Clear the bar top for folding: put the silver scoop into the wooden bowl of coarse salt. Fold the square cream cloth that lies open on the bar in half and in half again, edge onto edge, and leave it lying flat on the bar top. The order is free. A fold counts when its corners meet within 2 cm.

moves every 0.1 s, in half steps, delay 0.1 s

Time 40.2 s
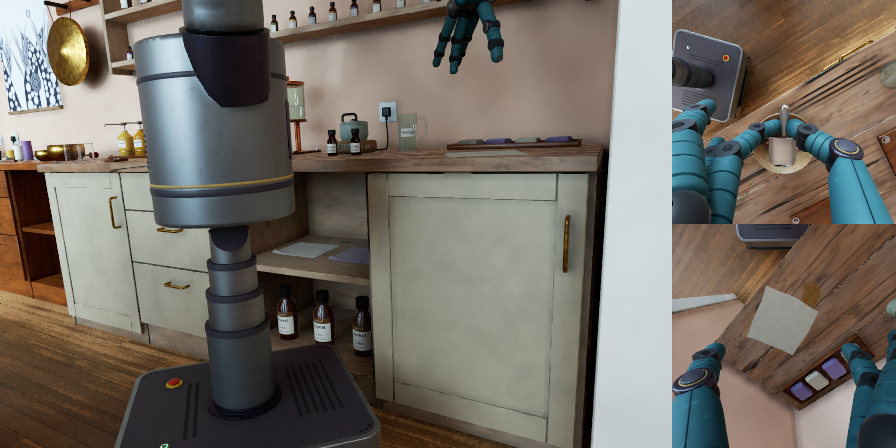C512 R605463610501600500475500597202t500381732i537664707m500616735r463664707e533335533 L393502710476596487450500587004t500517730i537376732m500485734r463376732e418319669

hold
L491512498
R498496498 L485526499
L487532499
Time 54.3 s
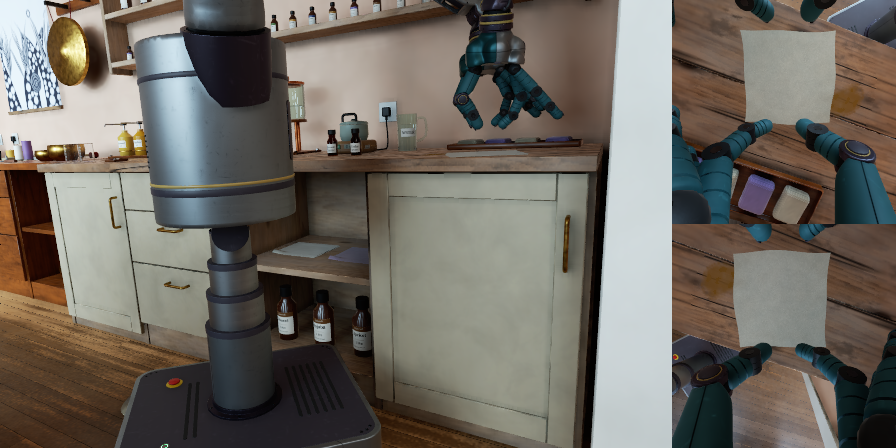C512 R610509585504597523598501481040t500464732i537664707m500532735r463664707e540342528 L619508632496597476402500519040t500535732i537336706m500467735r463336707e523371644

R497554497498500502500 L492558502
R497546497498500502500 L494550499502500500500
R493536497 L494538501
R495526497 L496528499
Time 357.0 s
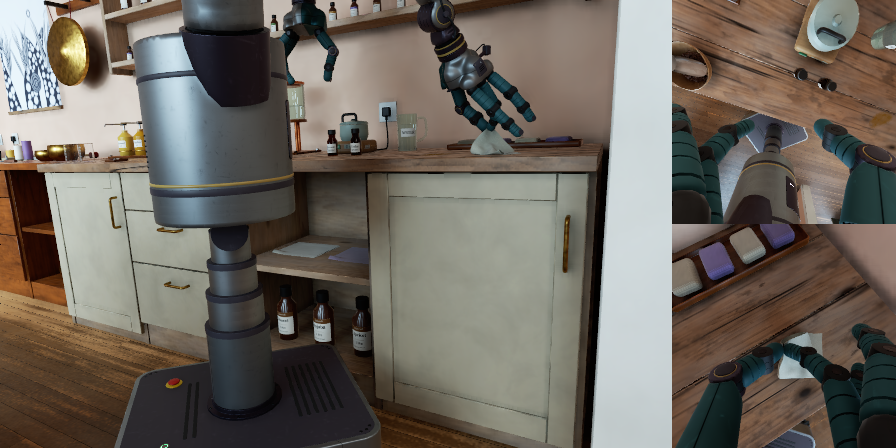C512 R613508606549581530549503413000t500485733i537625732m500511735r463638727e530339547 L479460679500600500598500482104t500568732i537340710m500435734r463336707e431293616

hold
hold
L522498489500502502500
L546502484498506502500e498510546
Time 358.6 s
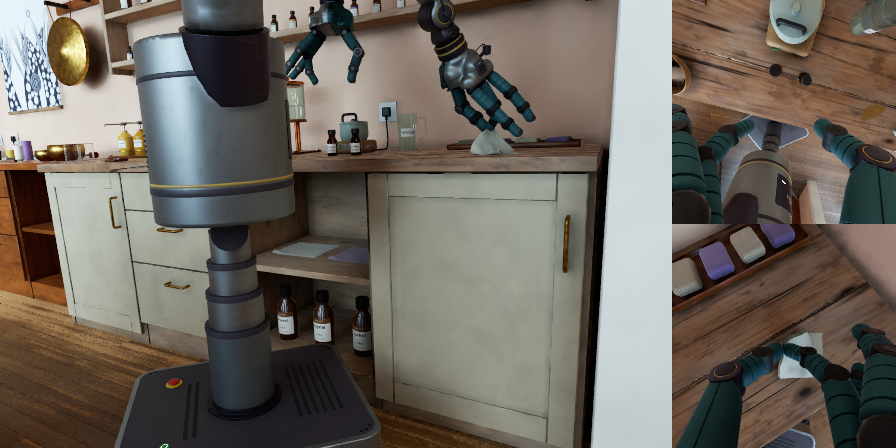C512 R613508606549582530549503413000t500485733i537625732m500511735r463638727e530339547 L501463673495600498596504473104t500568732i537340710m500435734r463336707e438297628

L584506473497510503500
L594508471497512503500e599526484
L599508468496512501500
L601506467496512501500
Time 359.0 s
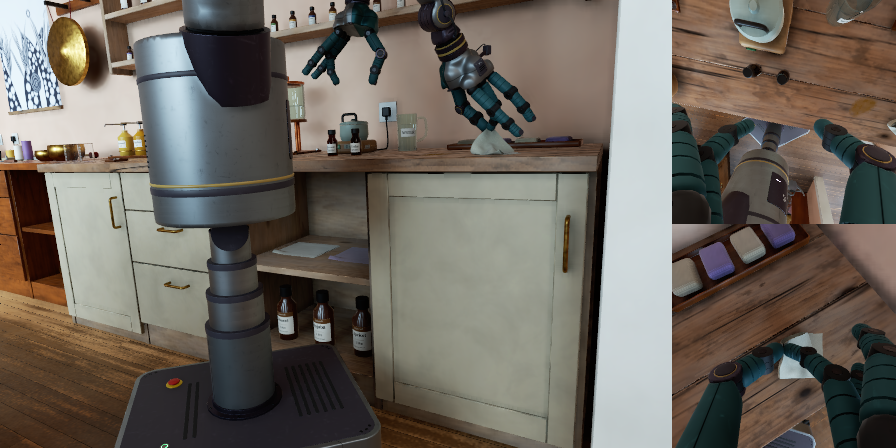C512 R613508607549582530549503413000t500485733i537625732m500511735r463638727e530339547 L521465667490599497593508465104t500568732i537340710m500435734r463336707e461301621

L601506465494512499500
L601510465494514499500
L599514468496514499500
L599516468496512501500
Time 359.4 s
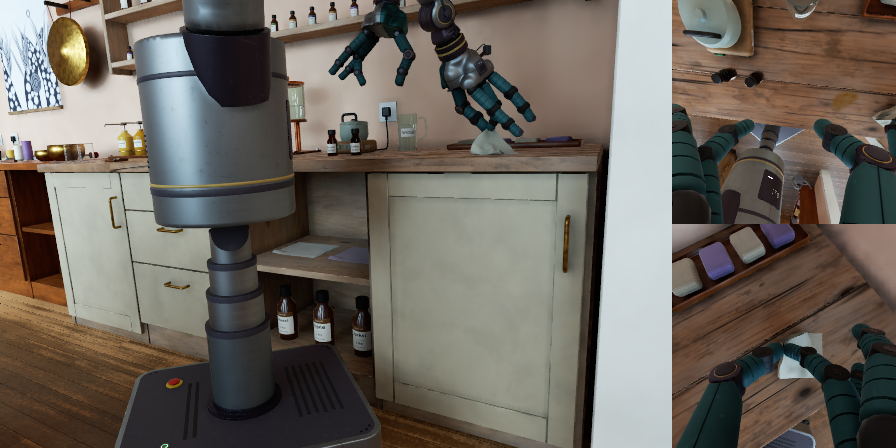C512 R613508606549582530549503413000t500485733i537625732m500511735r463638727e529339547 L543468661486599494589510456104t500568732i537340710m500435734r463336707e481309617

L597518468496512501500
L597520466496512499500
L597524466496512499500
L595528467494512499500
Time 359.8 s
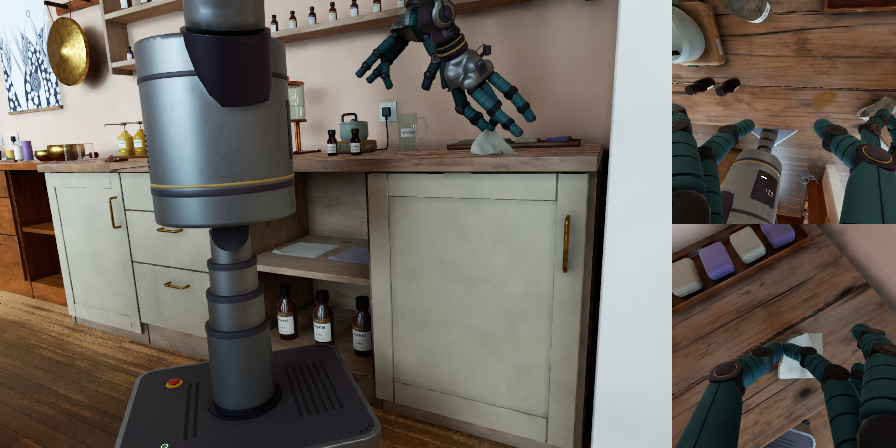C512 R613508607549582530549503413000t500485733i537625732m500511735r463638727e529339547 L564473654481598492584512448104t500568732i537340710m500435734r463336707e499321614

L595532465494512499500
L593534465496512499500
L592536463496510499500
L590538464493510497500
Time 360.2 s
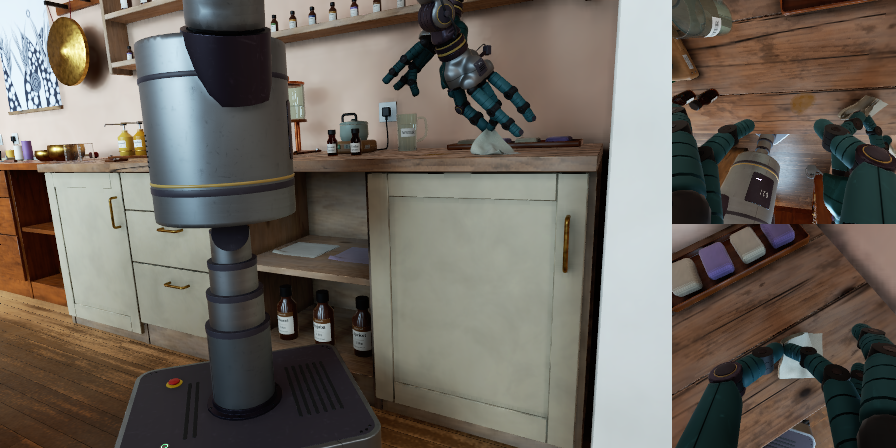C512 R613508607549582530549503413000t500485733i537625732m500511735r463638727e529338547 L585481647477597490579513439104t500568732i537340710m500435734r463336707e515337613

L591542466493512497500
L589540468496512499500
L587538466496510499500
L579536468495510497500
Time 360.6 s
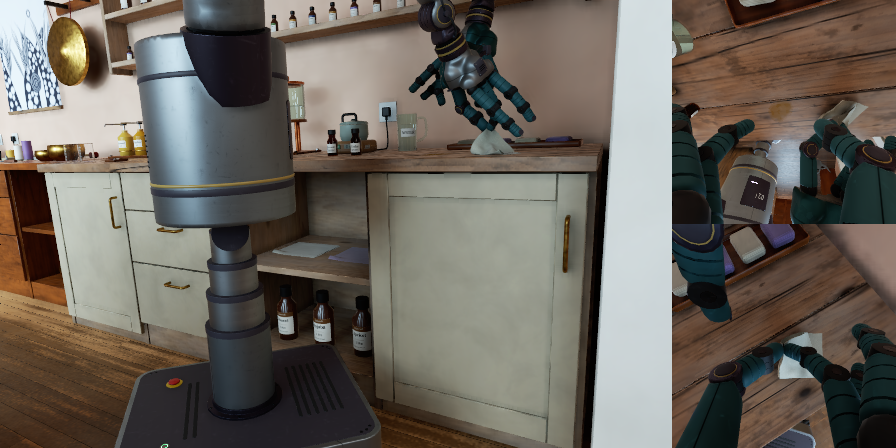C512 R613508606549582530549503413000t500485733i537625732m500511735r463638727e529338547 L605490640473596489573513432104t500568732i537340710m500435734r463336707e529360613

L560530476495508497500
L545522482495506497500
L539518483495504495500
L535516484497504497500
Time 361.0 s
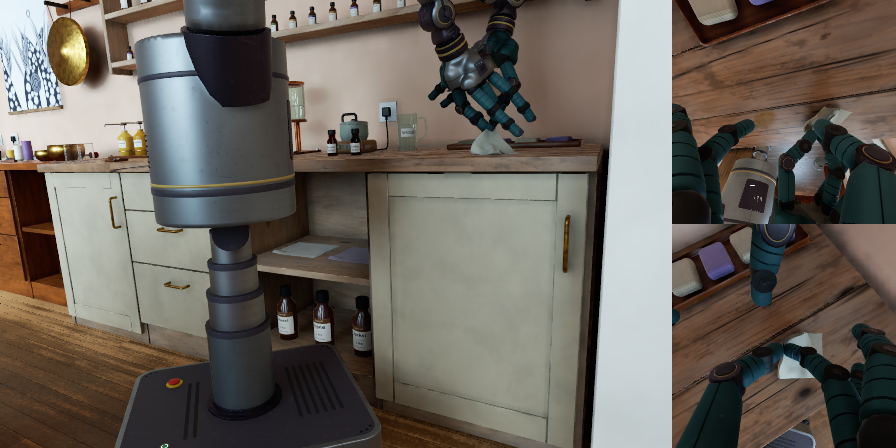C512 R613508606549582530549503413000t500485733i537625732m500511735r463638727e529338547 L618496636471595487568511428104t500568732i537340710m500435734r463336707e537384615

L524516487
L514516489
Re507510503 L508514490497502497500e500618520
L500508490e498610519
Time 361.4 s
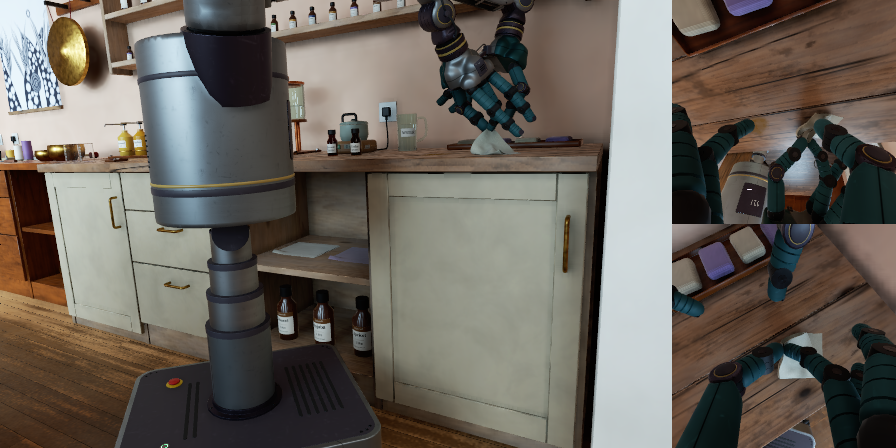C512 R613508606549582530549503413000t500485733i537625732m500511735r463638727e529338547 L624501633471595486567510426104t500568732i537340710m500435734r463336707e540409619

Le499566513
L489498494
hold
L487498495500500500500
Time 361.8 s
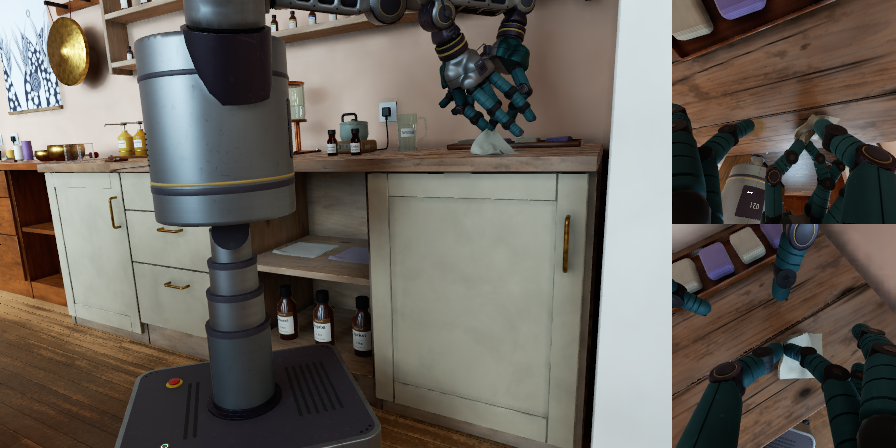C512 R613508607549582530549503413000t500485733i537625732m500511735r463638727e529338547 L625502633472595486567509426104t500568732i537340710m500435734r463336707e539419620

hold
hold
L489502488498494500500e506442489
L491510479496490499500
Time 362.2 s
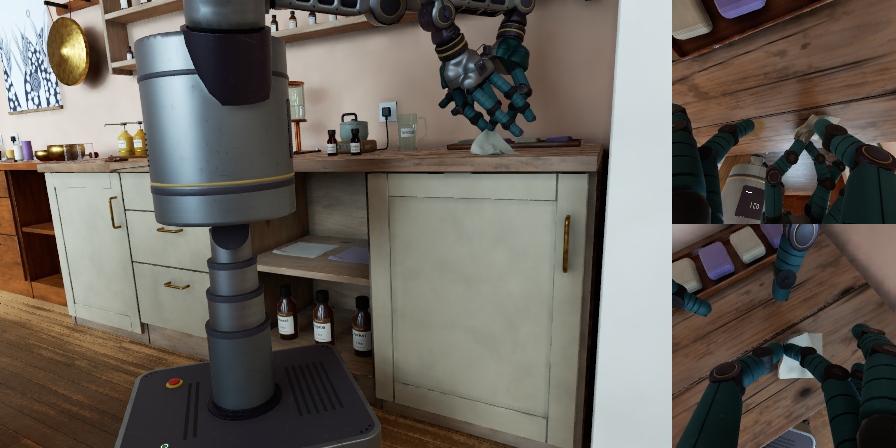C512 R613508607549582530549503413000t500485733i537625732m500511735r463638727e529338547 L625503632472595485568509427104t500568732i537340710m500435734r463336707e540414620

L493514469493484497500
L498522464493478495500
L498528462491476498500
L498530464491476498500
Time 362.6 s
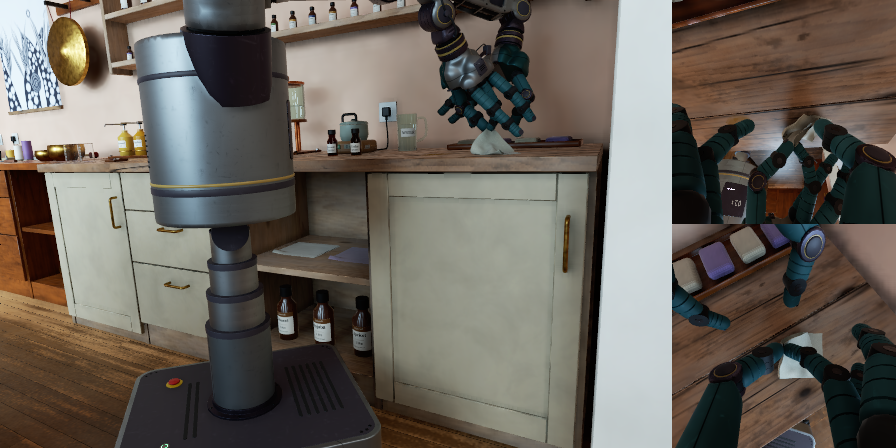C512 R613508606549582530549503413000t500485733i537625732m500511735r463638727e529338547 L624508626475594476577505436104t500568732i537340710m500435734r463336707e540404618

L498532472491478498500
L497528476491482498500
L494530483491484498500
L493528485492484500500
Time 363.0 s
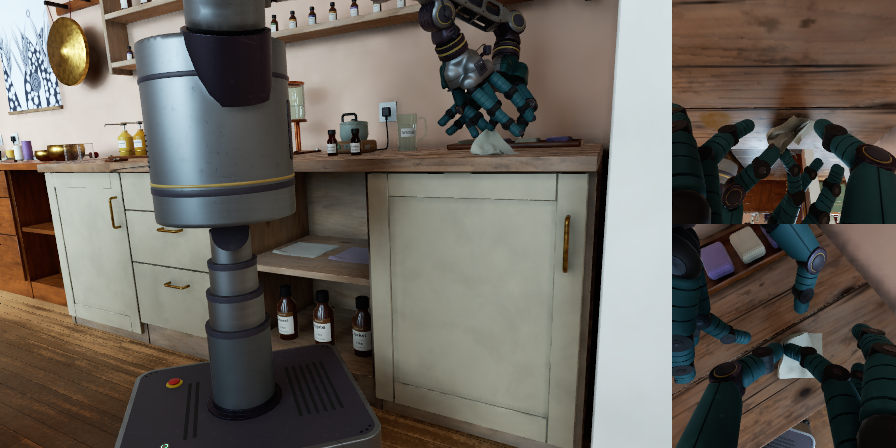C512 R613508606549582530549503413000t500485733i537625732m500511735r463638727e529338547 L625516619479592465586500450104t500568732i537340710m500435734r463336707e539402620

L492524490492486500500
L493518489494490499500
L495506495498494498500
L495498497
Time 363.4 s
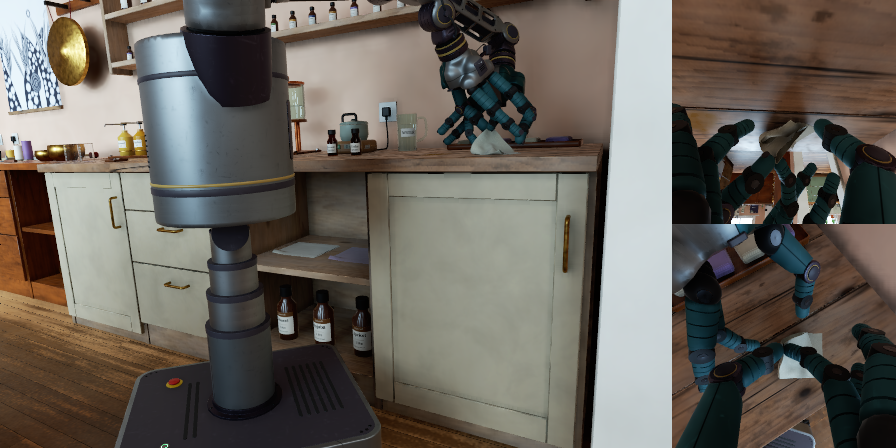C512 R613508607549582530549503413000t500485733i537625732m500511735r463638727e529338547 L624521617482590460590499457104t500568732i537340710m500435734r463336707e539402622

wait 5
L496496499
hold
hold
L498492498501508496500
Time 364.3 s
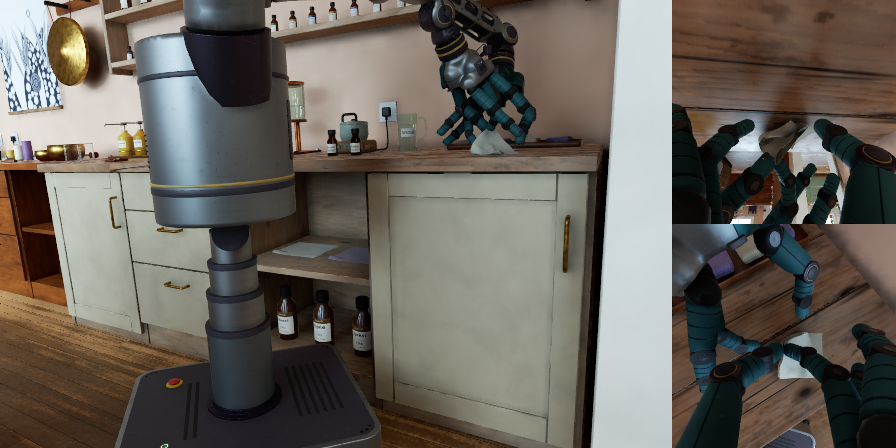C512 R613508606549582530549503413000t500485733i537625732m500511735r463638727e529338547 L624521618482590460590498457104t500568732i537340710m500435734r463336707e539401622

L500488500502516491500
L504482501503522487500
L505482503505526485500
L505480503507530484500
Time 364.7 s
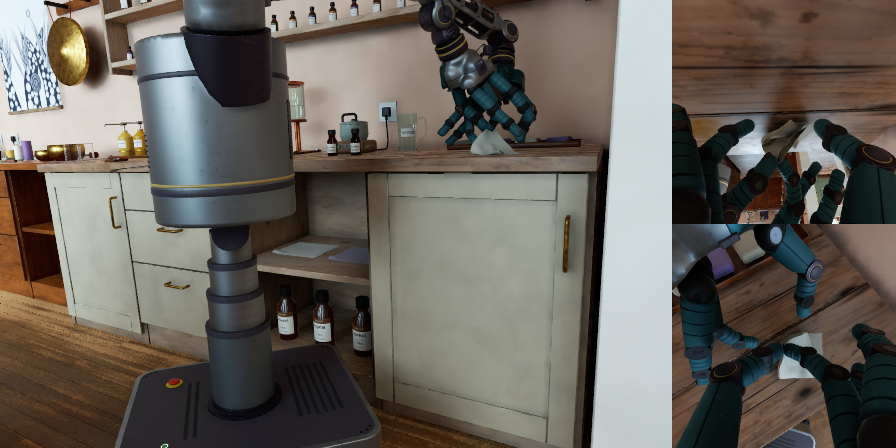C512 R613508607549582530549503413000t500485733i537625732m500511735r463638727e529338547 L625519619484592463583493445104t500568732i537340710m500435734r463336707e538396621

L507480503507530484500
L508480500507530484500
L508482500507532484500
L508484498507532486500
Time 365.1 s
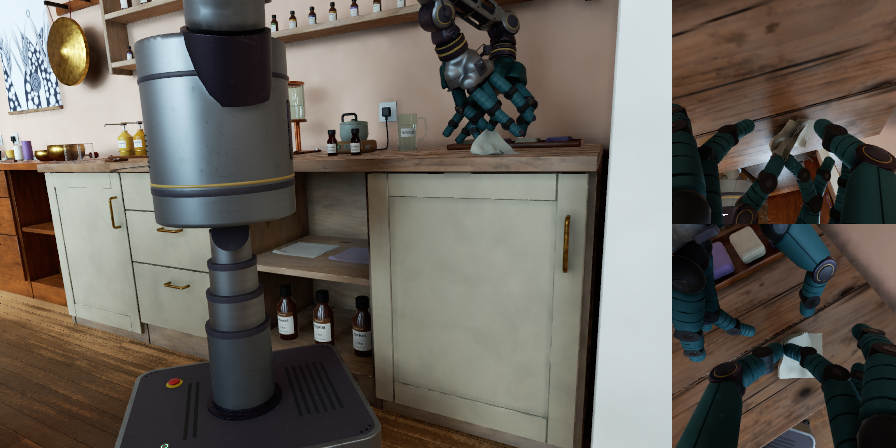C512 R613508606549582530549503413000t500485733i537625732m500511735r463638727e529338547 L627516619488594469569486429104t500568732i537340710m500435734r463336707e538390619

L509486496507530486500
L511488493508530488500
L511490493508530488500
L512492491508532488500
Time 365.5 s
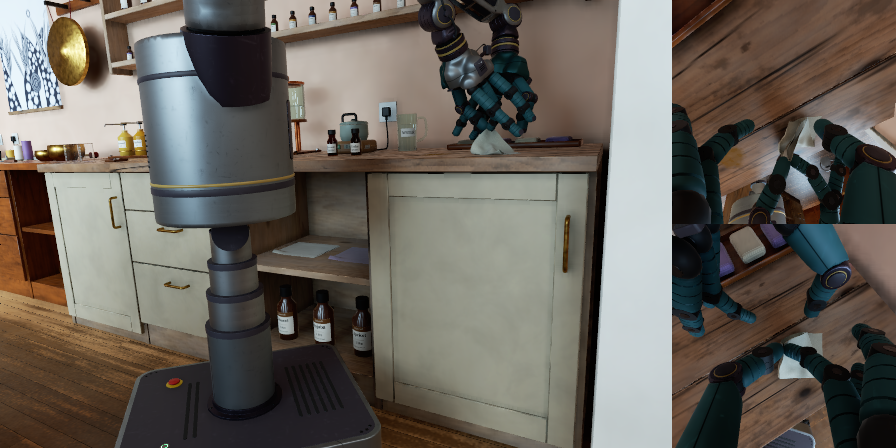C512 R613508606549582530549503413000t500485733i537625732m500511735r463638727e529338547 L630514619491597478545484412104t500568732i537340710m500435734r463336707e537383615

L512490489508532488500
L512490489510532490500
L510494490510530490500
L512496487508530490500
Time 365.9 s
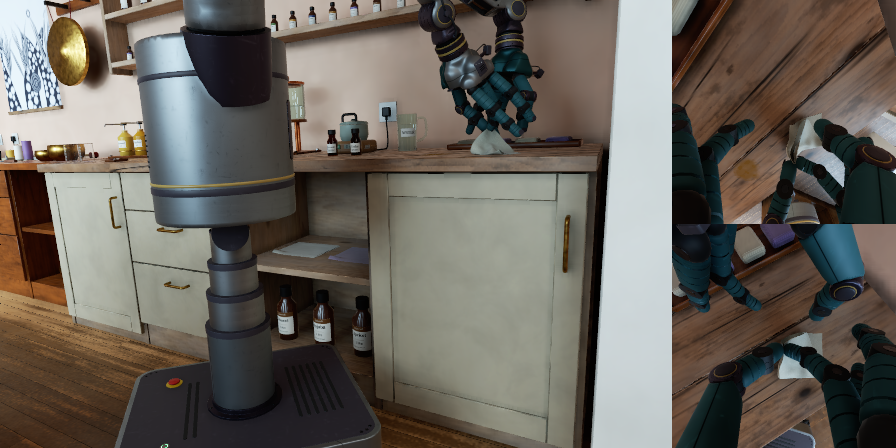C512 R613508606549582530549503413000t500485733i537625732m500511735r463638727e529338547 L633513618495599484523486404104t500568732i537340710m500435734r463336707e537381612

L513496487508532490500
L513496487510532492500
L513496485510532492500
L513496485511532493500
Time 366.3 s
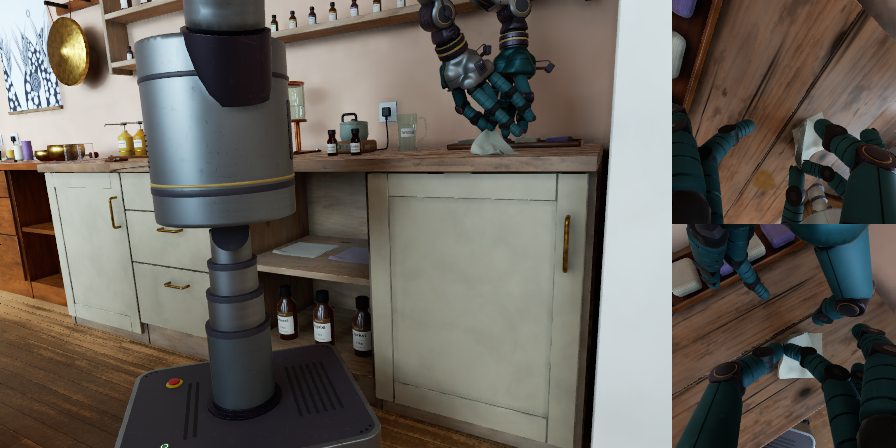C512 R613508606549582530549503413000t500485733i537625732m500511735r463638727e529338547 L637514616498600491497491400104t500568732i537340710m500435734r463336707e537379608

L513496487511532493500
L513496487511532493500
L513498487511532493500
L511500485511530495500
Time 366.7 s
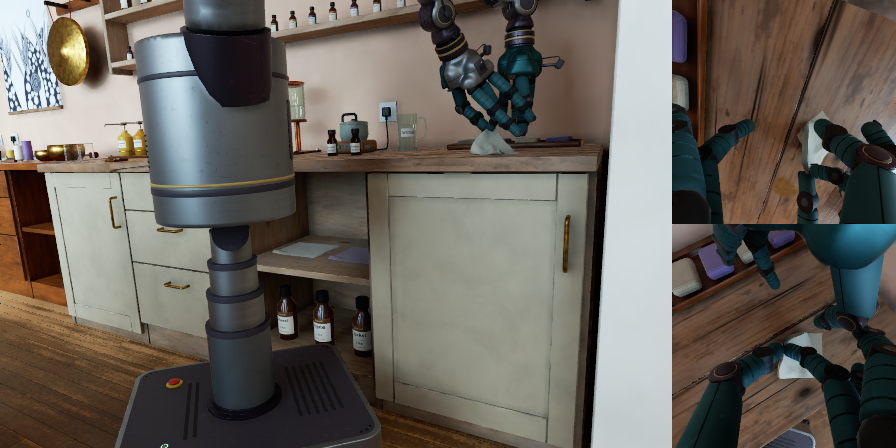C512 R613508606549582530549503413000t500485733i537625732m500511735r463638727e529338547 L641514614502600499472499404104t500568732i537340710m500435734r463336707e538378603

L507506486511528495500
L503510487509522496500
L497516488505514497500
L492522490
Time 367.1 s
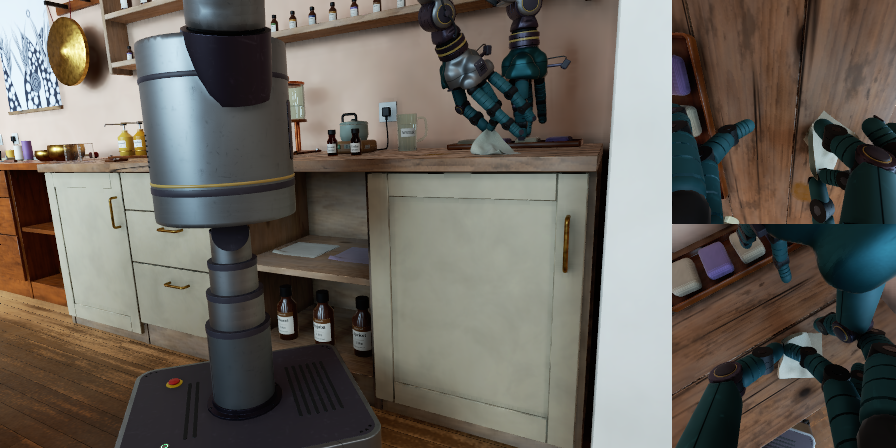C512 R613508606549582530549503413000t500485733i537625732m500511735r463638727e529338547 L643516611505600506452507413104t500567732i537340710m500435734r463336707e538378599

L488524490
L492514492
L495502495
hold
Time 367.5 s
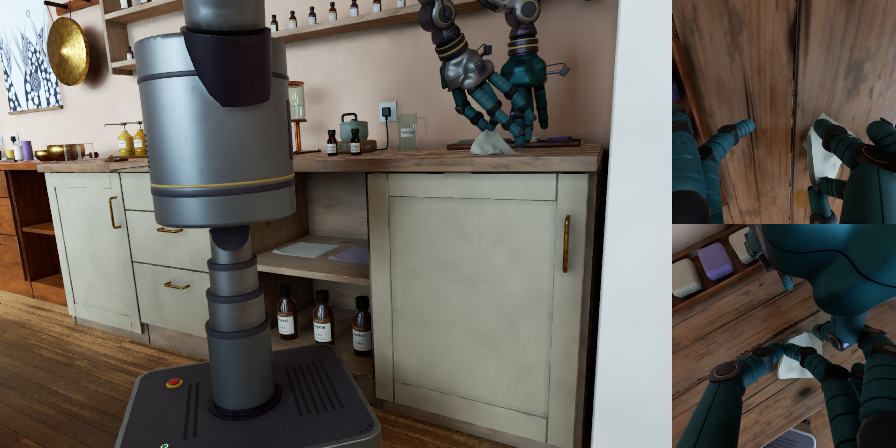C512 R614508606549582530548503413000t500485733i537626732m500511735r463638727e529338547 L642521610506600506449508414104t500567732i537340710m500435734r463336707e538379598

hold
hold
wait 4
L498498498t500501500
L498502498
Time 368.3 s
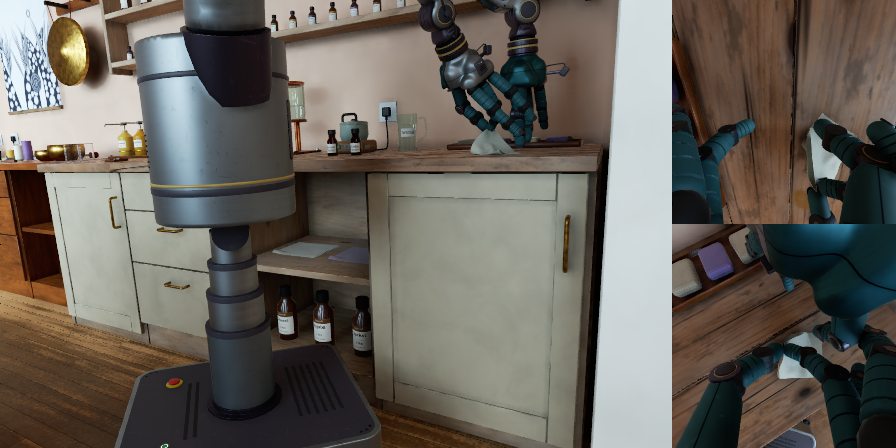C512 R613508606549582530549503413000t500485733i537627731m500511735r463638727e529338547 L642520609506600506449508414104t500567732i537340710m500435734r463336707e538379598

L498504498
L498504500
hold
hold
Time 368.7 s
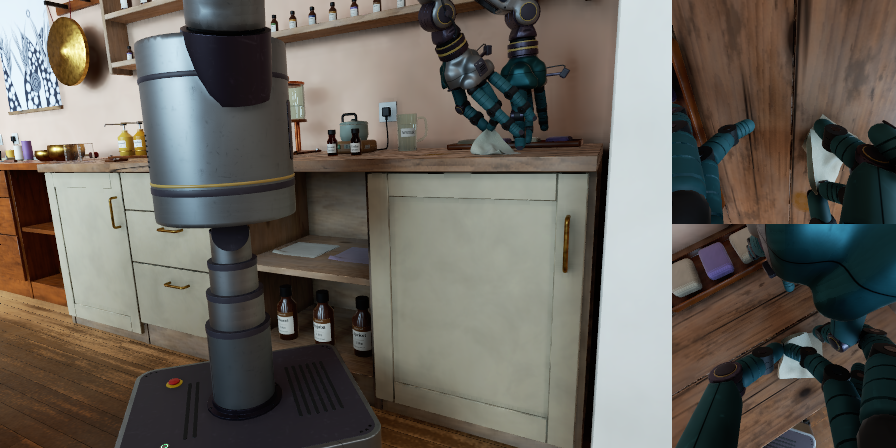C512 R614508606549582531549503413000t500485733i537626731m500511735r463638727e529338547 L642522609506600506449508414104t500568732i537340710m500435734r463336707e538380598

hold
L498498498
L498500498
hold
L498500500
hold
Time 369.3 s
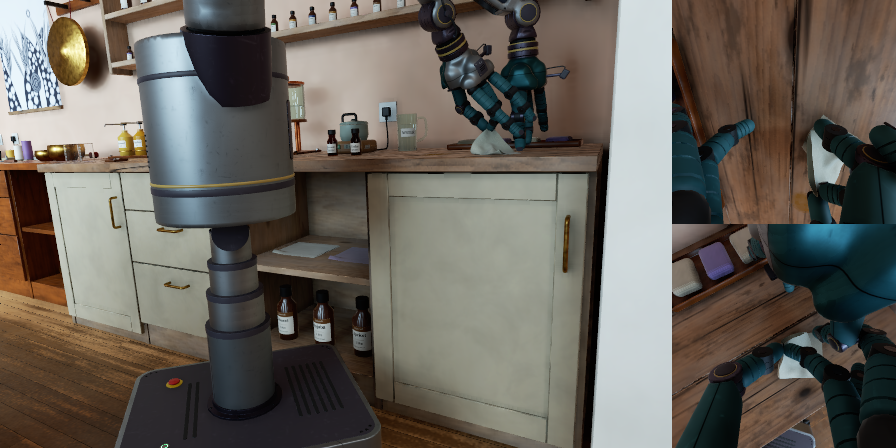C512 R613508606549582530549503413000t500485733i537626732m500511735r463638727e529338547 L642522609506600506450508414104t500568732i537340710m500435734r463336707e539380597

L496500499
hold
hold
hold
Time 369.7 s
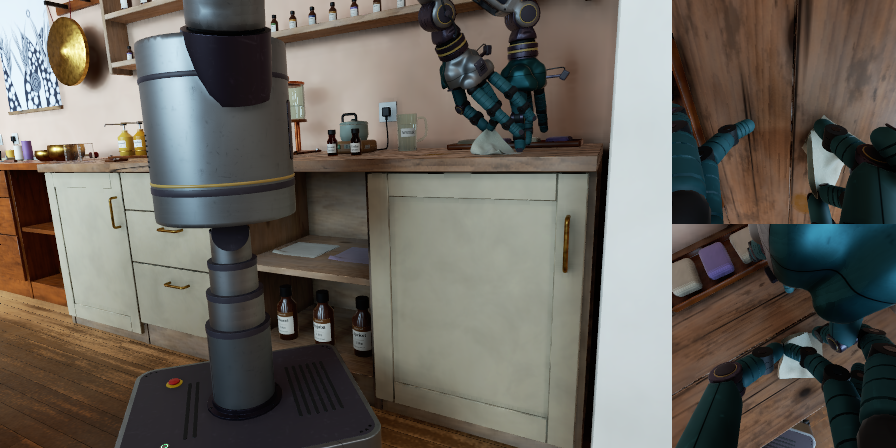C512 R613508606549582530549503413000t500485733i537625732m500511735r463638727e529338547 L642523609506600506450508414104t500568732i537340710m500435734r463336707e539380597

R499496496
R501496494 L498498500
R503496493
R501496496 L498500498t500500501
R499496496 Lt500499500
